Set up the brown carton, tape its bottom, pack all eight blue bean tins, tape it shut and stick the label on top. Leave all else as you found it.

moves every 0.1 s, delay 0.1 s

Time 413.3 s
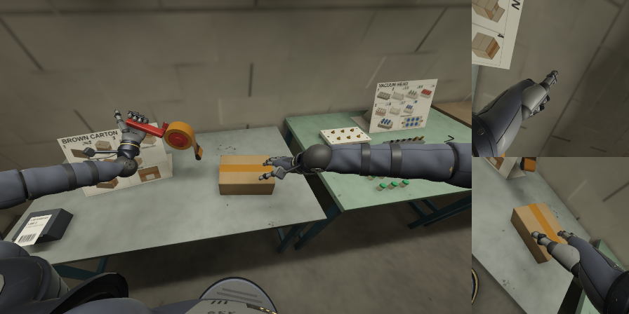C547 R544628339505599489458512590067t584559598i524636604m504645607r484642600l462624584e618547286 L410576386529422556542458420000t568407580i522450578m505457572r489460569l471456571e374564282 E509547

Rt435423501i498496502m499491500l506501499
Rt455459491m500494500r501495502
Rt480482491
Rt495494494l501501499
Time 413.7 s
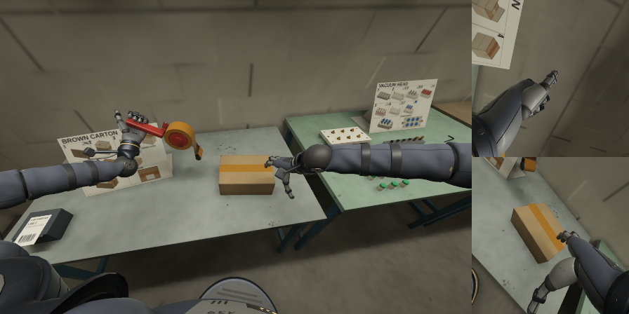C547 R544628339505599489458512590096t520468611i521630607m504632608r487632604l469624584e618547286 L410576386529422556542458420000t568407580i522450578m505457572r489460569l471456571e374564282 E509547

R500500500501500500500t496501500i500496504m500495504r500495504l502498503 L502499499
R499497501507500498500t498504503i500495504r500495505l502497504 L511500500499501498500
R498494502514501497500i500495505m500495505r500495504l501496505 L523501502498502497500
R497492503517501496500t499503503i500497502e502506499 L538503503498503497500e510503518
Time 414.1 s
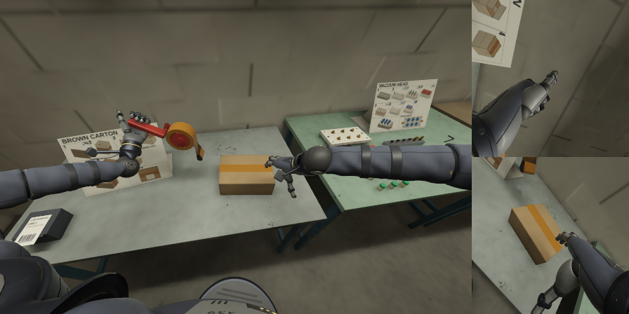C547 R544627340507600496458507590096t516467610i521626610m504627611r487627609l470622587e618547286 L413576386529423556541457420000t568407580i522450578m505457572r489460569l471456571e375564283 E509547

R497492504518501496500t499503502i500497502m500498501e501508500 L549504504497504497500
R497493504518501496500t500499500i500499500m500499500e500511501 L553505506497505497500
R497493504518501497500t500501500i500498501m500498500 L553505506497505497500r500500496
R496492504518501496500t500506503i500496502m500497501 L552505505497505498500
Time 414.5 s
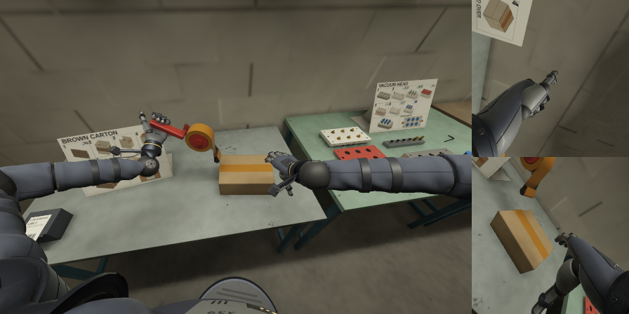C547 R543624343513597522459485590096t515469612i521623612m504624613r487625609l470621589e618551286 L433579388531424557535454419000t568407580i522450578m505457572r489460569l471456571e380566292 E509547

R496493504518501496500t500501500i500501500m500501500 L552505504497505498500
R496493504518501496500t500503502i500499500m500500501 L552505504497505497500
R496494504518501496500t500505503i500498501m500499500e494514505 L552505505497505497500e527509525
R496494505518501496500t500497499i500502499m500501500e492513506 L553505505496505498500e529507525
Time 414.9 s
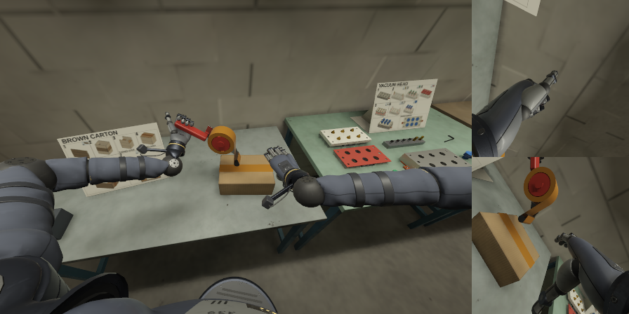C547 R541620346519587547459464584096t515473613i521621613m504624614r487625609l470621589e617558287 L456582390535425557529451418000t568407580i522450578m505457572r489460569l471456571e390571302 E509547

R497494505518501496500e492514506 L553505505496505498500e530507523
R497494504518501496500 L552506505496505497500e532509521
R496494504518501496500 L552505505497505497500e534509520
R496494505518501496500 L552505504497505498500
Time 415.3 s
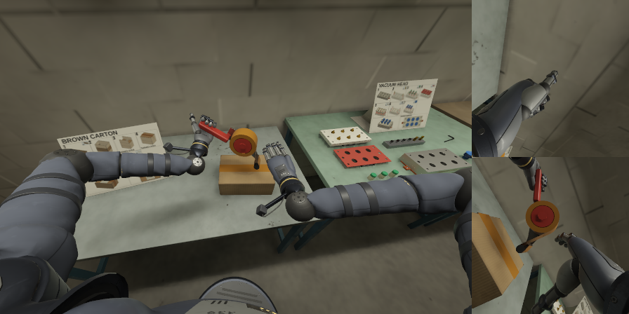C547 R540617349524570567458445572096t515469612i521624612m504625614r487625609l470621589e614564289 L478585393538427557522447418000t568407580i522450578m505457572r489460569l471456571e403575312 E509547

R497494505518501496500 L552505505496505498500
R497494505517501496500 L552505505496505497500
R496495505517501496500e487511507 L551505504496505497500
R496495505518501496500 L541504503497504498500
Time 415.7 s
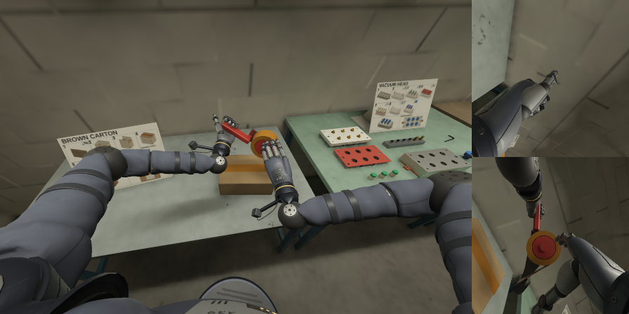C547 R539613352528549582455431556096t515469612i521624612m504625614r487625609l470621589e609570292 L501587395541429557515444419000t568407580i522450578m505457572r489460569l471456571e419579319 E509547

R496495505518501496500e489517503 L529502502497503498500
R496494506518501496500e492523498 L514501501m500499495
R496494505517501496500e494522496 L504499500
R498497503510501498500e496514497
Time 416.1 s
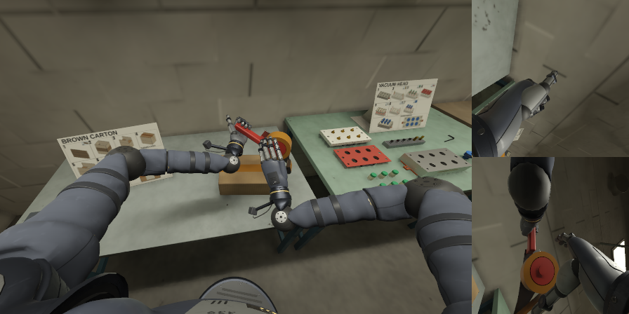C547 R537610355532524592452421537096t515469612i521624612m504625614r487625609l470621589e604577293 L512589396543430557512442419000t568407580i522450578m505457572r489460569l471456571e429582322 E509547

R499499501504500499500
hold
hold
R500500499
hold
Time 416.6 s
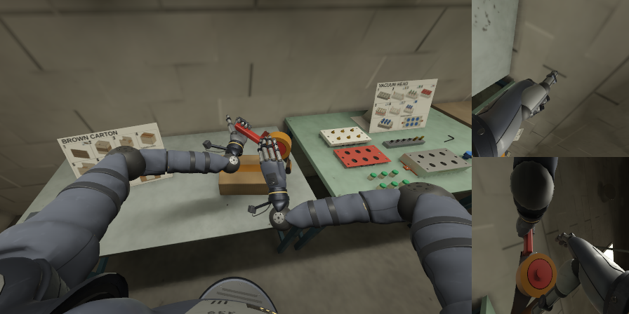C547 R537610355532517593450419532096t515469612i521624612m504625614r487625609l470621589e603581292 L512589396543430557512442419000t568407580i522450578m505457572r489460569l471456571e429581322 E509547

hold
R499500499 L499498500
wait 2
L501499500
hold
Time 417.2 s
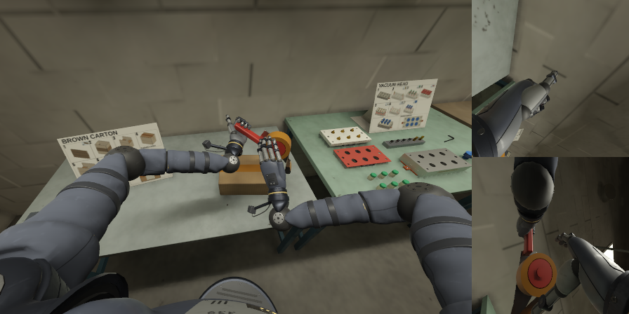C547 R537610355532517593450419532096t515469612i521624612m504625614r487625609l470621589e603581292 L511589396543430557512442419000t568407580i522450578m505457572r489460569l471456571e429581322 E509547

R503501504
R508504513501501499500 L499498500498500499500
R511506521
R511506525500501499500e499495503 L500498500
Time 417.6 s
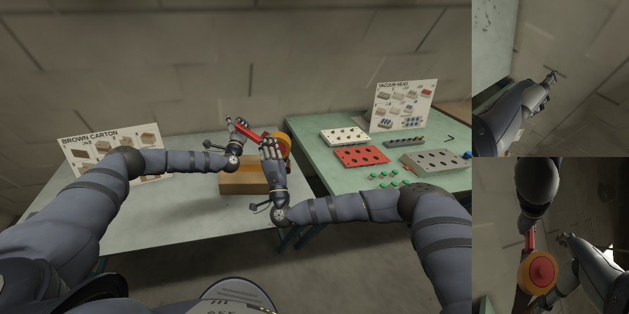C547 R539611359533516593450420532096t515469612i521624612m504625614r487625609l470621589e603581292 L511589396543430557513442420000t568407580i522450578m505457572r489460569l471456571e429581322 E509547

R510505525500500499500
R509504525
R507502519
R504500508
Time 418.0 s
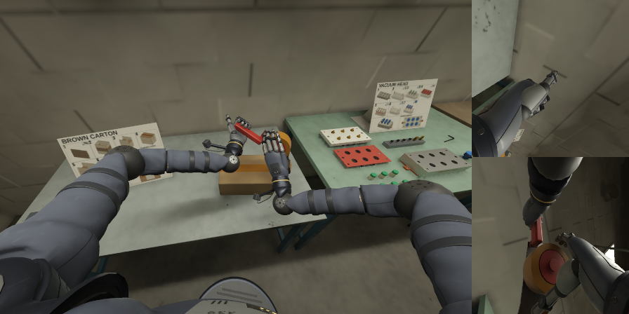C547 R543613370534516593449420532096t515469612i521624612m504625614r487625609l470621589e603580293 L512589396543430557513442420000t568407580i522450578m505457572r489460569l471456571e429581322 E509547

hold
hold
Rt500507505i500491507m500491507r500492506l502492507 L500499499
Rt500512508i500487509m500487509r500488509l502489510
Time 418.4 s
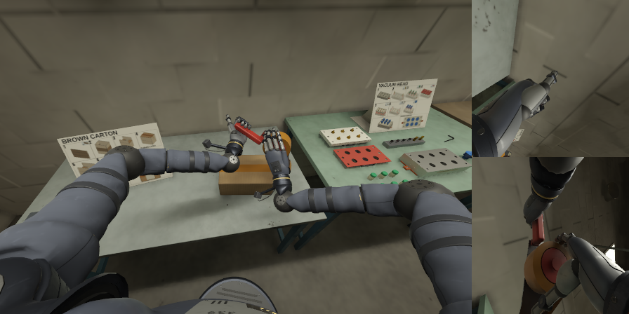C547 R544613371533516593449420532096t515469612i521624612m504624614r487625610l470620589e603580293 L512589396543430557513442420000t568407580i522450578m505457572r489460569l471456571e429581322 E509547

Ri500486509m500486509r500488508l501489509
Rt500507504i500486508m500486506r500488507l500490508
Rt500495497i500499500m500487503r500488504l500491506
R500500500t500491493m500488501r500489503l500491506
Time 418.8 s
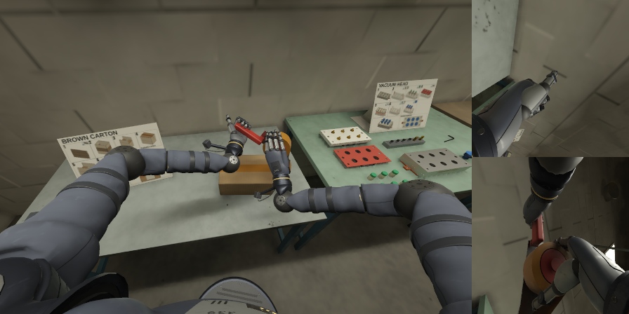C547 R543613371533516593449420532096t515478619i521613621m504607625r488609620l472606601e603580293 L512589396543430557513442420000t568407580i522450578m505457572r489460569l471456571e429581322 E509547

Ri500500499m500488500r500489501l500492504
Rt500508503i500490504m500499501r500496500l500497502
Rt501525510i500482506m500495501
Rt501538512i499475506m500490501 L498497500498501497500
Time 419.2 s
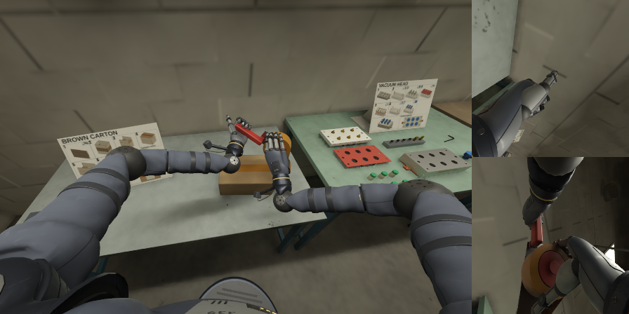C547 R543613371533516593449420531096t515473614i521609623m504601625r488598622l472596606e603580293 L512589396543430557514443419000t568407580i522450578m505457572r489460569l471456571e430582322 E509547

Ri499476505 Li500501496
Rt501528508i499478505r500495501
Rt501525508m500486500r500492501
L500498500
Ri498479505
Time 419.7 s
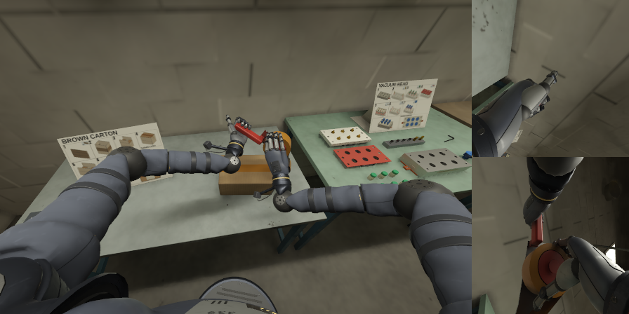C547 R543613371534516593450420533096t515479616i522606624m504603625r487599621l472598606e603580293 L512589396542429556514444419000t568407580i522451577m505457572r489460569l471456571e430582322 E509547

Rr501495501
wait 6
Ri499482504m501489500
hold
hold
R500500499500500500500t503527511i498483504
hold
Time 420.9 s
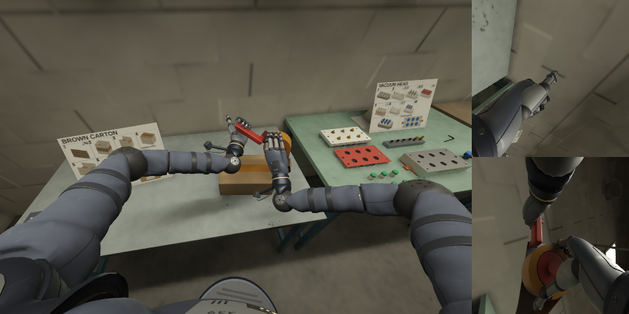C547 R543613371534517592450420533096t514478614i522604625m504601626r487598622l472598606e603580293 L512589396542429556514444418000t568407580i522451577m505458572r489460569l471456571e430582322 E509547

hold
R501500500
Rt501518507i499488503m500493500r500498500
Rt500504501i500497501m500498500r500499500l500501500
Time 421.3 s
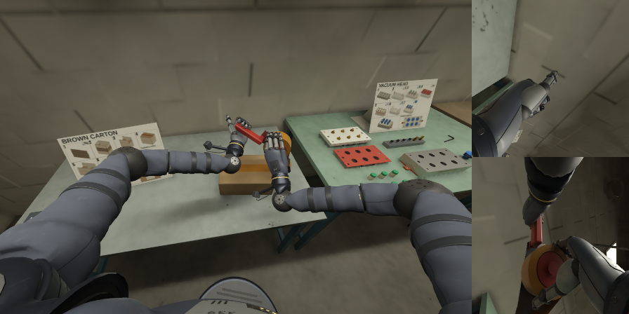C547 R543613371535518592450420534096t516480618i521604625m504600626r487597622l472598606e602580293 L512589396542429556514444419000t568407580i522451577m505458572r489460569l471456571e430582322 E509547

Rt499498498i500501500m500501500r500501500
Rt499496496i500502499m500503500r500503500l500502499
Ri500502499m500504500r500504500l500503499
Rt500497498i500506497m500506499r500506500l500504498
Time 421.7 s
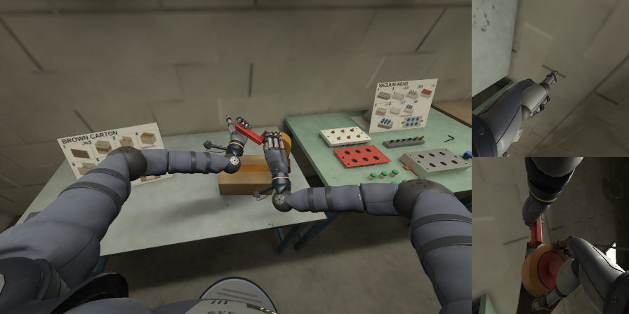C547 R543612371534517592450420533096t514477616i521608623m504602626r487599622l472599605e602580293 L512589396543429557513443419000t568407580i522451577m505458572r489460569l471456571e430582322 E509547

Rt502493496i500516488m500517492r500517494l500512492
Rt503491493i499519485m500520488r501520490l500517488
Rt502491493m500515490
Ri500504496r500509494
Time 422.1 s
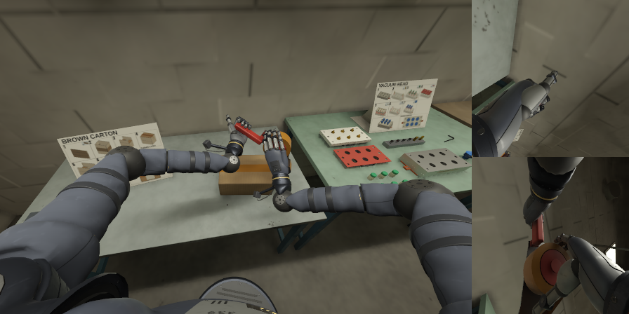C547 R543613371534517593450420533096t514468611i521623612m504620617r487618615l472612596e603580293 L512589396543430557513442419000t568407580i522451577m505458572r489460569l471456571e429581322 E509547

R498499496t500499500i500499502r500505496l499505496
R494498483501500499500t500501502i500497503l499504496
R491497471t500504504l499504496
R491496472t500503503e502502498
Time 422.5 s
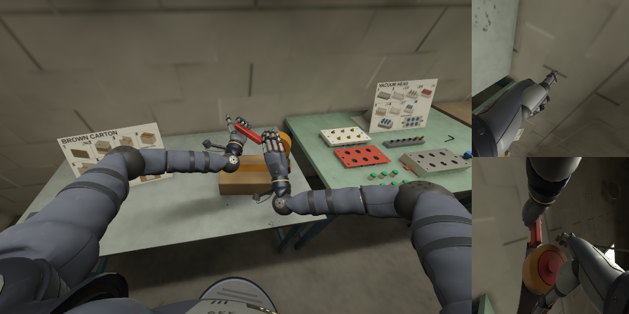C547 R542612367534516593449420533096t515467610i521624612m504624614r488624610l471619590e603580293 L512589396543430557512442420000t568407580i522451577m505458572r489460569l471456571e429581322 E509547

R493496480
R496498490
hold
L500499500
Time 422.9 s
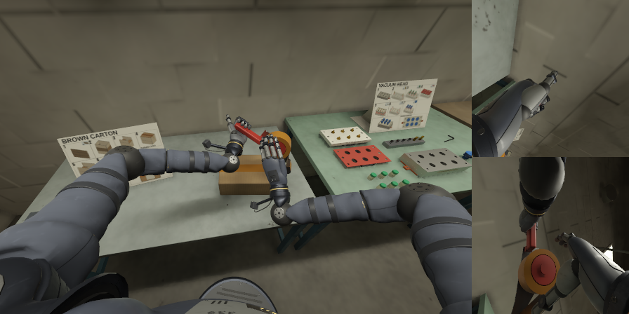C547 R539611360534516593449420532096t515469612i521624612m504624614r488624610l471621589e604581292 L512589396543430557512442420000t568407580i522451577m505458572r489460569l471456571e429581322 E509547

hold
R500499500
R502501504501500500500
R504502510
R506503516
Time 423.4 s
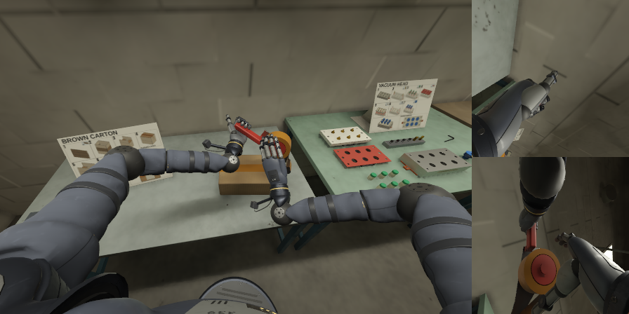C547 R540611361534515593449420532096t515469612i521624612m504624614r488624610l471621589e604581292 L511589396543430557512442420000t568407580i522451577m505458572r489460569l471456571e429581322 E509547

R507503519
R507503520e498496503
R506502517e497495504
R504500510
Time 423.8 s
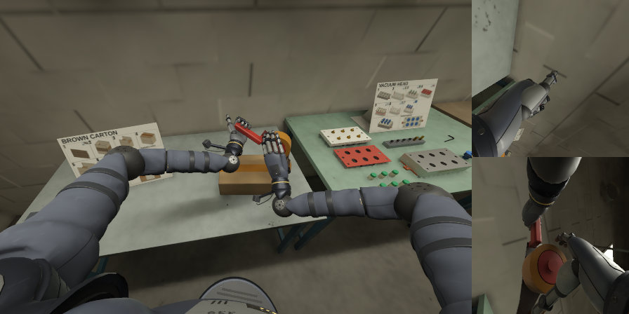C547 R543613368534515593449420532096t515469612i521624612m504624614r488624610l471621589e603581293 L511589396543430557512442420000t568407580i522451577m505458572r489460569l471456571e429581322 E509547

hold
hold
Rt500505503i500496504m500495504r500496504l501495505
Rt500511507i500489508m500488508r500489508l501489510
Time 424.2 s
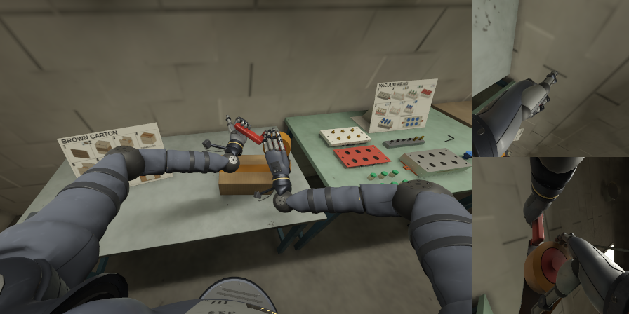C547 R544613371534515593449420532096t515469612i521624612m504624614r488624610l471621589e602580293 L511589396543430557512442420000t568407580i522451577m505458572r489460569l471456571e429581322 E509547

Rt500512507i500488508m500488508r500488508l501489510
Ri500486508m500488507r500487508l500489509
Rt501499500i500488506m500488504r500488505l500490506
Rt500490494i500501499m500488503r500488503l501488507
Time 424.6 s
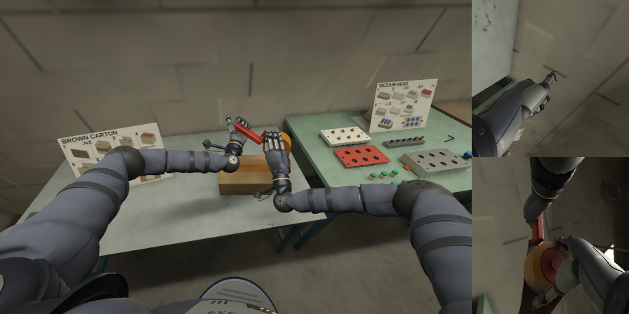C547 R544613371534515593449420532096t515480619i521612621m504610623r488610620l472607601e602580293 L512589396543430557512442420000t568407580i522451577m505458572r489460569l471456571e429581322 E509547

Rm500490501r500489501l501493504
R501501500t500497498i500499501m500498501r500496500l500498501
Rt500520508i500488505m500494501r500498500
Rt501536511i500478507m500489501r500497501
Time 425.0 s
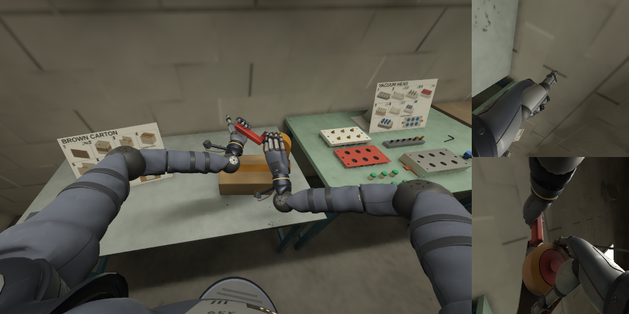C547 R544613371534515593449420531096t515472614i521612621m504604625r488600621l472598606e602580293 L512589396543430557513442419000t568407580i522451577m505458572r489460569l471456571e429582322 E509547

Rt502543509i499474506m500485501r500495501
Rt501535506i499476505m501484501r500493501
Rt501532505m501483501r501491501
Rt500532503
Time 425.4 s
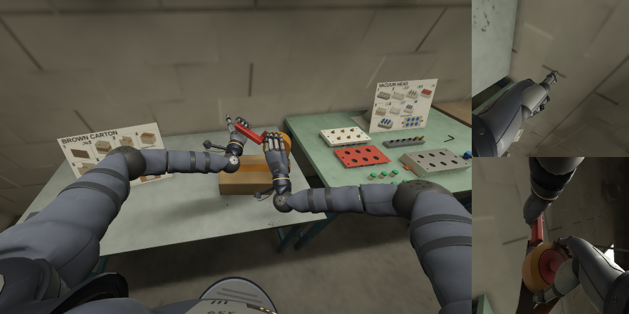C547 R544613371534515593449420532096t516487622i522608623m504603625r487600622l473596606e602580293 L512589396543430557513443419000t568407580i522451577m505458572r489460569l471456571e430582322 E509547

Ri498475505m500482500
Rr501492501
hold
Rt499529502r501491501
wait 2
Rt498529503m501479501 L500500499498501499500t498499500
Li500498505m500497507r500497508l500497504
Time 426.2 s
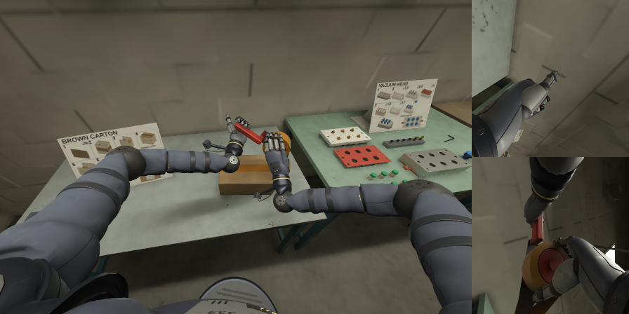C547 R544613371535516592449421533096t516487623i522609622m504605625r487601622l473596606e603580293 L511589396543429556514443419000t568407580i522451577m505458572r489460569l471456571e429581322 E509547

Rt497528503i497473506 Li500489517m500481529r499483526l499490512
Lt499499500i501471526m500462537r499469533l498481517
Rt495528502i498473505r502490501 Li501472520m500463529r498466526l497481513
Lt499499500i501481509m500477510r499478510l498487507
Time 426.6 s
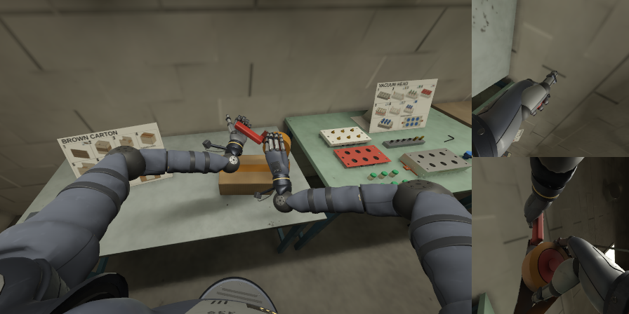C547 R544614371535516592449420533096t517486622i522609622m504604625r487600622l473596606e602580293 L511589396543430556513443419000t567406580i522440595m505442599r488446594l471447583e429581322 E509547

Lt497498500i500492502m500490502r499488504l499492503
Rt494527502 Lt496497500m500496501
L500501499t496497500
L497508498
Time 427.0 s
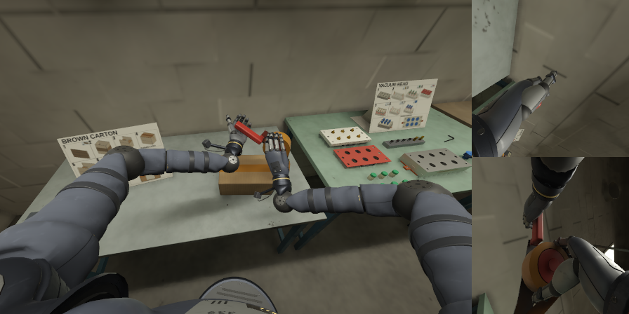C547 R544614371535515593449420532096t517486622i522607623m504604625r487600622l473597606e602580293 L511589396543430557513442420000t566405580i523420605m505417611r487422606l468432591e429581322 E509547

L493516498t498499500
L488522497t498499500
L484522498
Ri497474505m501479501r502489502 L478523498t501501500
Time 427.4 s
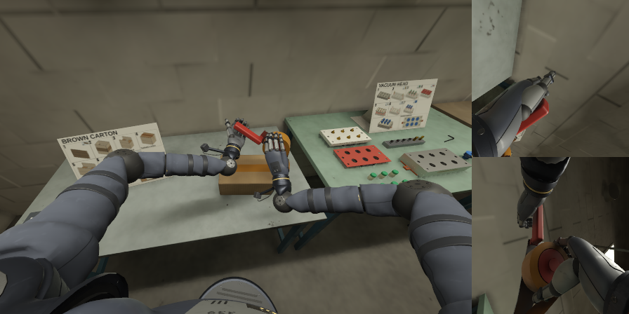C547 R544614371534515593449420532096t516486622i522607623m504604625r488600622l473597606e602580293 L508595396543430557512442420000t563403580i523419605m505416611r487421606l468432591e427584320 E509547

L471525497
L465526496
L463526497e481504491
Rr502491501 L468521497
